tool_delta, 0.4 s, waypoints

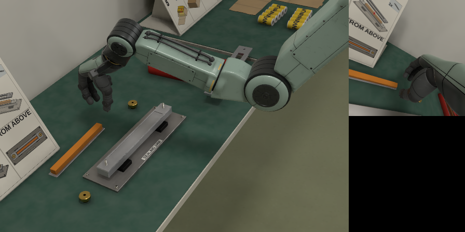R -230 779 1090, 1 100 0, -71 0 70, 37, tips 20 28 149, 30 84 150, 8 85 150, -13 49 80. Camera 1737, -2 61 79, 100 4 0

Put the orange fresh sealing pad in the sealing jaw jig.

R580491504500501469501t500500500i500500500m500500500r500500500
